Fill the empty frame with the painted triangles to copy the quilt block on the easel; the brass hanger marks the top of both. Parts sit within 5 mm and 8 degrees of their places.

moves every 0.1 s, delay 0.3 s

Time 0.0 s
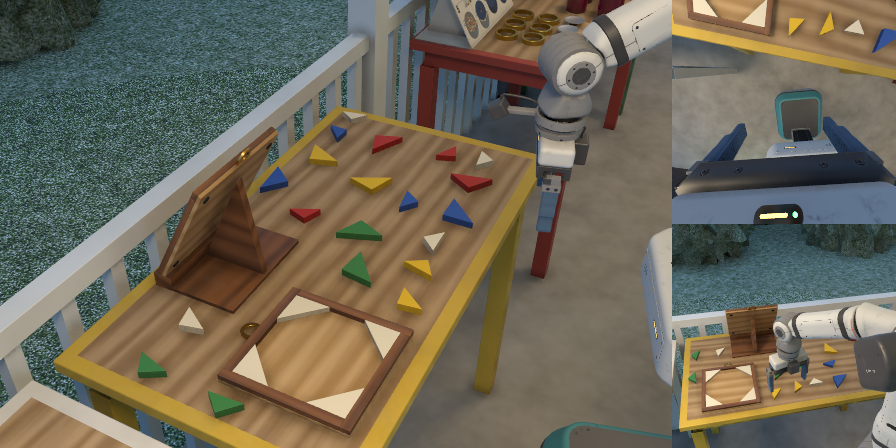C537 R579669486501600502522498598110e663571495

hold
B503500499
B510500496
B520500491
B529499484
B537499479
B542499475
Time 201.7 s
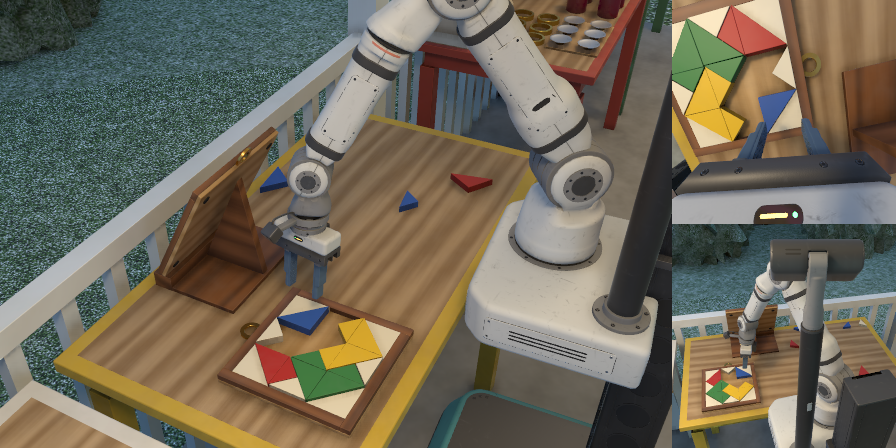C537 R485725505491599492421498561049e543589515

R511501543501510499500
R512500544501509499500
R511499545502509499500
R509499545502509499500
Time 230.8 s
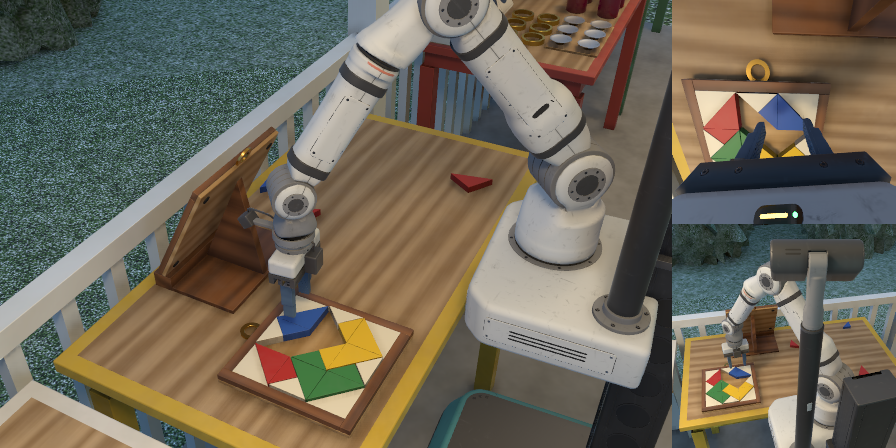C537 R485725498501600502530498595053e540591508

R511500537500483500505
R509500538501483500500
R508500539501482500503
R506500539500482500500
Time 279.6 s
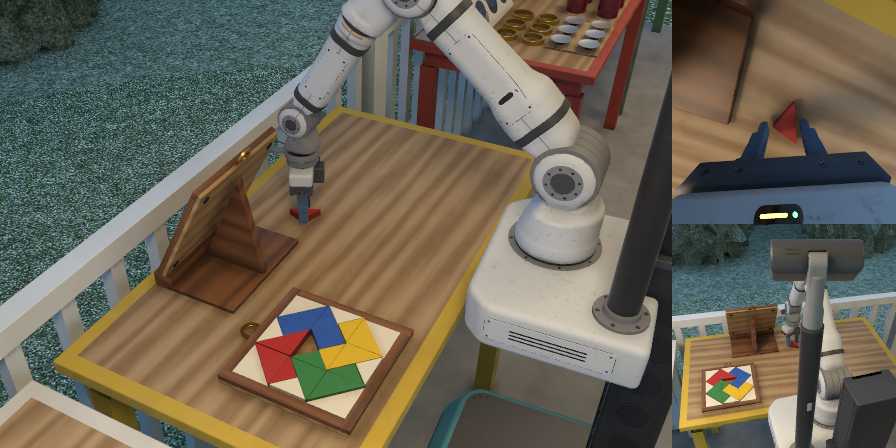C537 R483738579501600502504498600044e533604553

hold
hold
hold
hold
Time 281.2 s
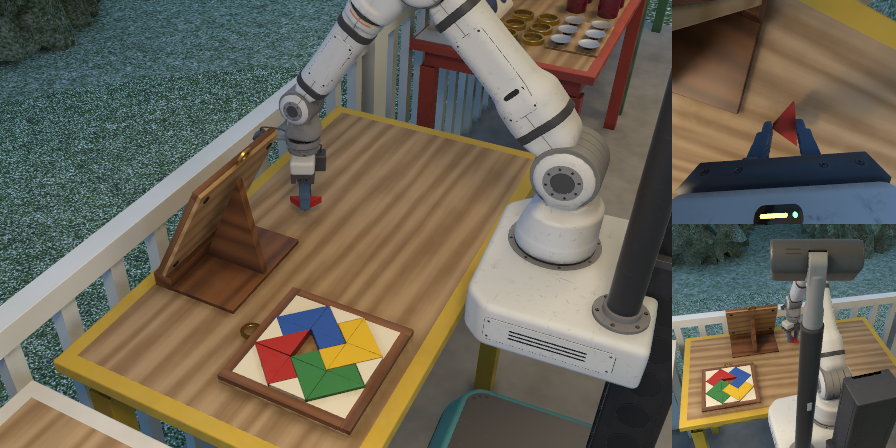C537 R484729577501600502503498600033e537599550

R519500459500489500500
R515500457499488500500
R511500456499487499500
R508499455500487499500
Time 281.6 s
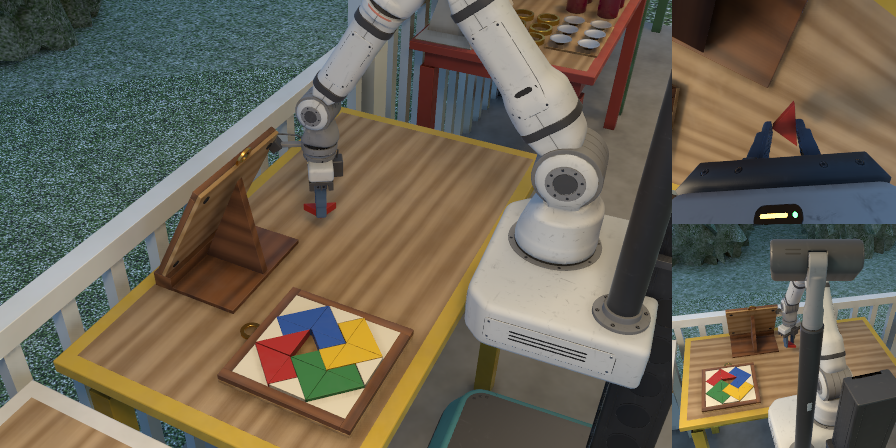C537 R494726560500600503489497599033e544590540

R506499454500486500500
R504500454499485500500
R502501455499485500500
R499501455499485500500
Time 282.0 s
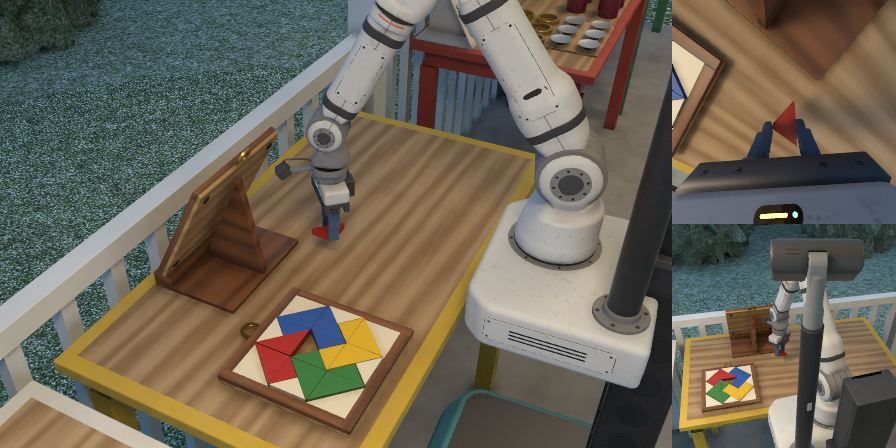C537 R497726540500600503469497595033e546587530

R498500454499485500500
R496499454500484500500
R494499455500484500500
R492500455499484500500
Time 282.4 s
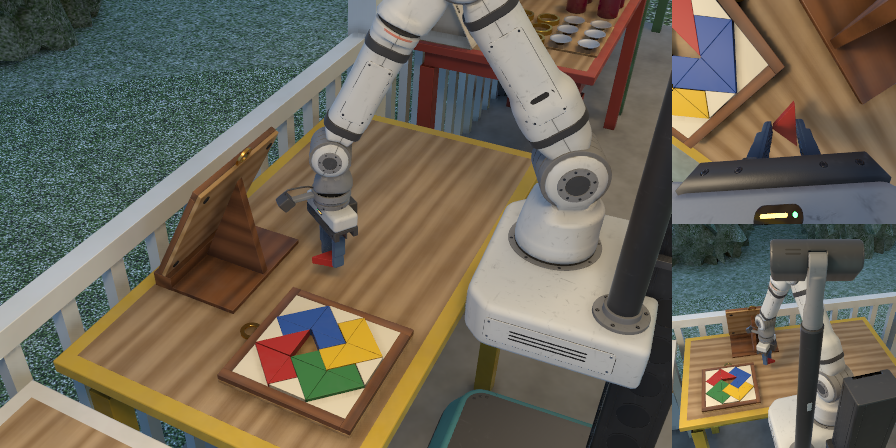C537 R497726521500600502448498586033e546587520

R492501455499484500500
R491500456499483500500
R489500457499483500500
R488500460500485500500
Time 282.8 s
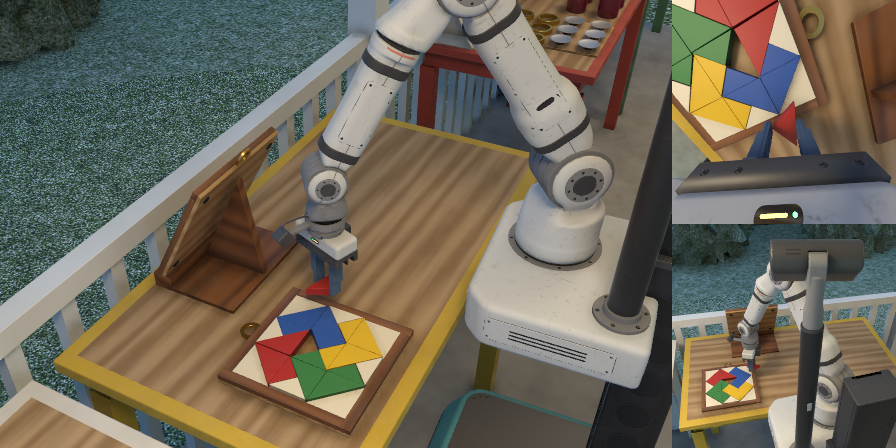C537 R494726501499600502429498570033e544588509

R489502464500487500500
R492507474499490500500
R495513484499494500500
R497512492
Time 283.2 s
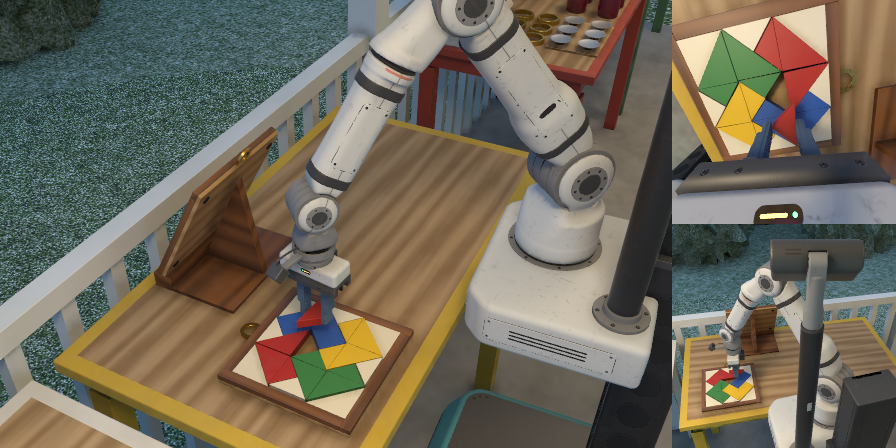C537 R489726485499600502416498554033e542591502

R499508497
R500503500
hold
hold
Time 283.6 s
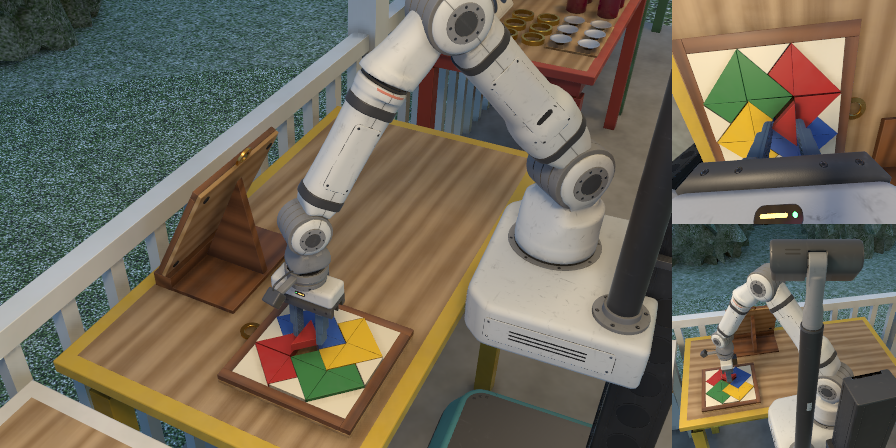C537 R487731478499600501412498547033e538595497

hold
hold
R500500500
R499501500500499500500
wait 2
R500502500
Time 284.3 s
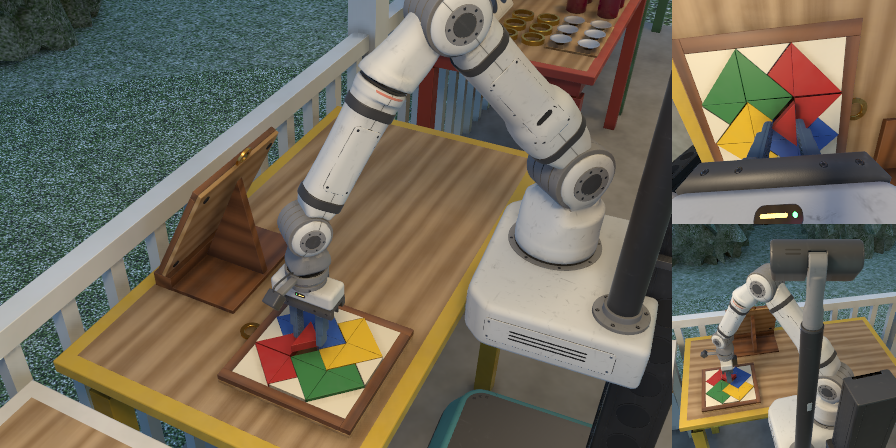C537 R487731479499600501412498547033e538596497

R500503500
R500504500
R500504500
R500505501
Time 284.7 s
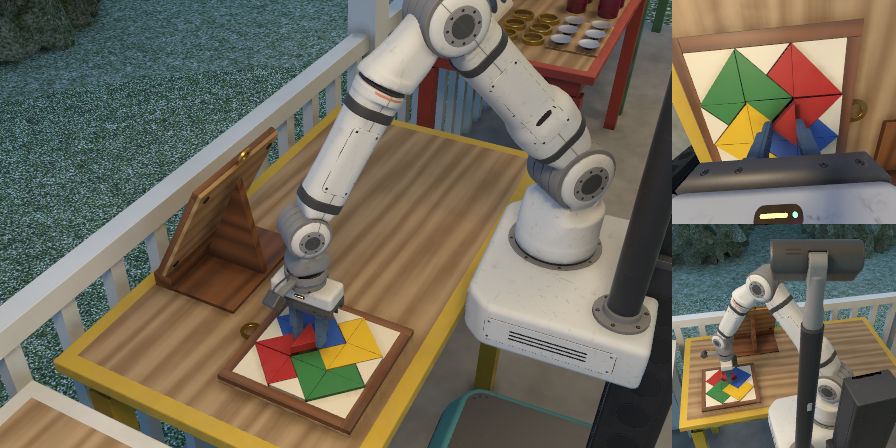C537 R487732479499600501412498547033e537596497

R499504501
R500503500
hold
hold
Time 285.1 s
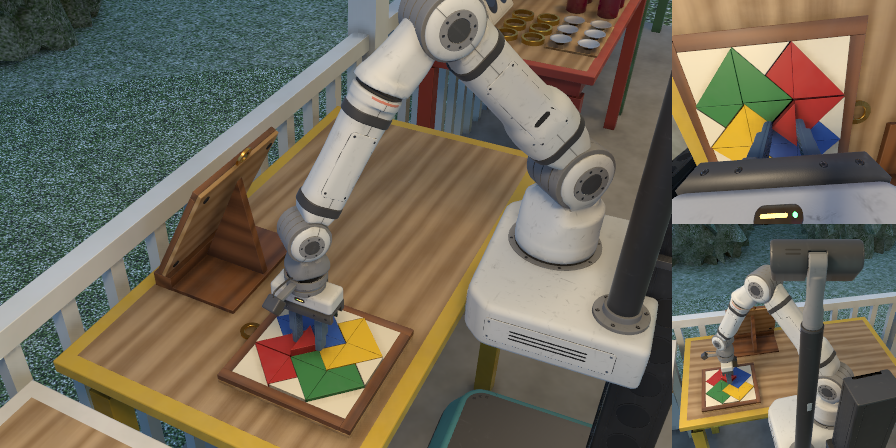C537 R487734479499600501412498547033e536597496

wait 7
R500500500500500500516
hold
hold
hold
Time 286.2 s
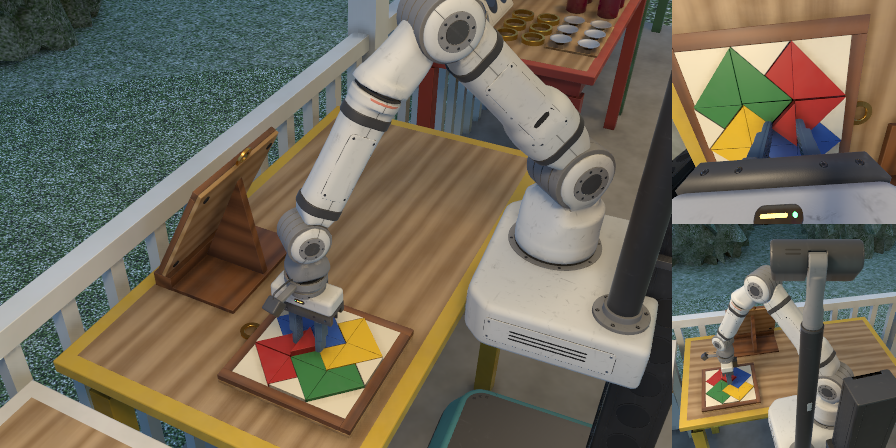C537 R487735479499600501412498547033e536597496

hold
hold
hold
hold
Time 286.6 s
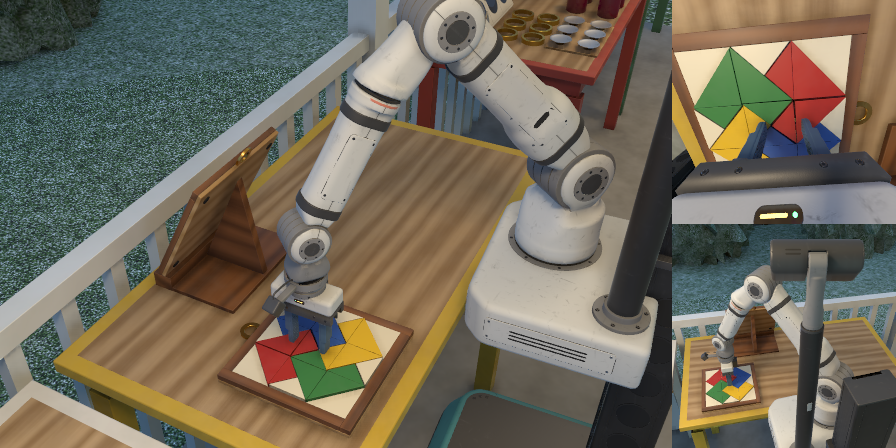C537 R487735479499600501412498547049e536597496

R500496500500500500505
R500491500500500500506
R501483500
R502475501500500500509
R504467506
R507464513500500500510
R512468521
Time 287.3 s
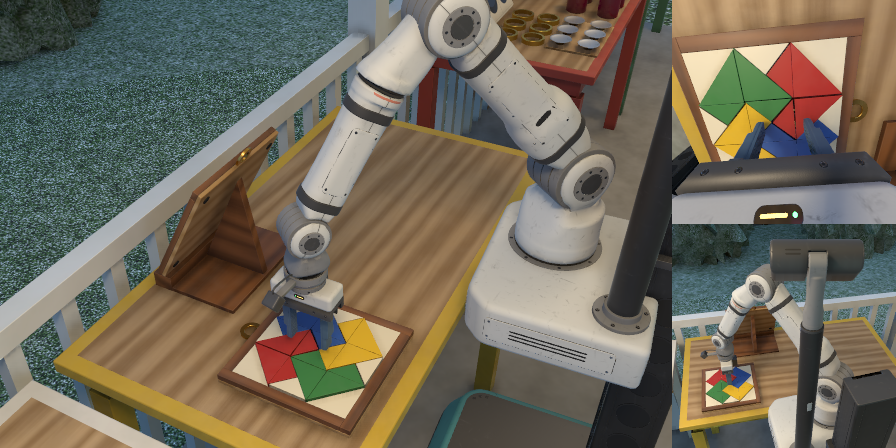C537 R487729479499600501412498547059e540594498

R517473527500500500510
R519475531
R520475532501500500510
R519477532
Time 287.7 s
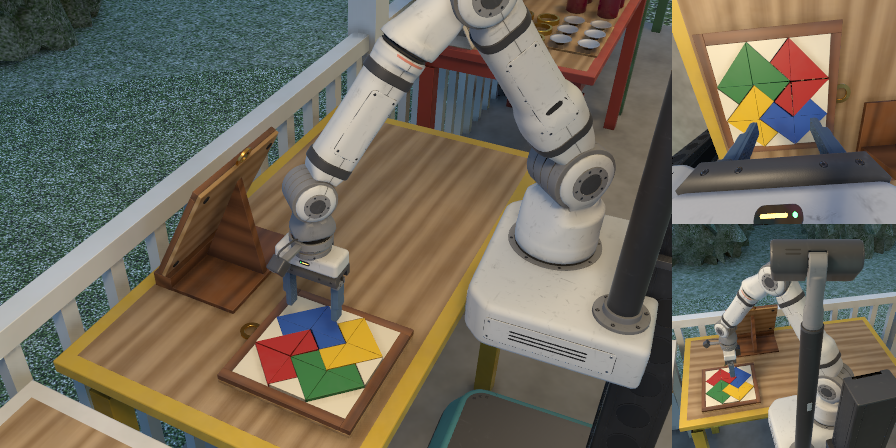C537 R491715485499600501412498547078e552584505

R517479533500500500511
R518480533
R519480532500500499507
R517482526
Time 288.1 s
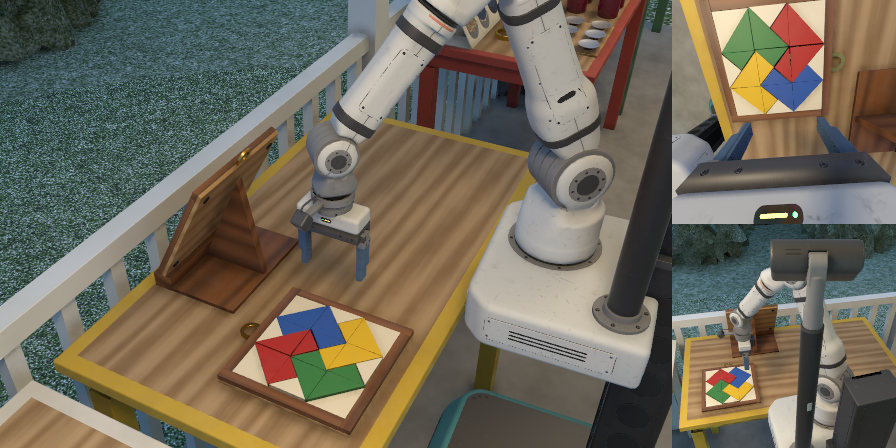C537 R499705499498600501412498547097e565577513

R513485521501500500500
R508490514
R504494508
R501497504
